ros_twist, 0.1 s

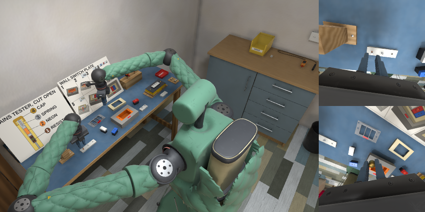R 707 110 993, 0 0 -100, 72 -69 0, 18. L 613 371 878, 0 0 -100, 0 -100 0, 20. Camera -308 646 1987, 51 -52 -69, -72 -70 0

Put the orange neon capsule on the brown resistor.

right_twist: {linear: {x: 0.000, y: 0.000, z: 0.000}, angular: {x: 0.00, y: 0.00, z: 0.00}}
right_gripper: {position: 0.012}
left_twist: {linear: {x: 0.007, y: 0.000, z: -0.077}, angular: {x: 0.00, y: 0.00, z: 0.00}}
left_gripper: {position: 0.020}
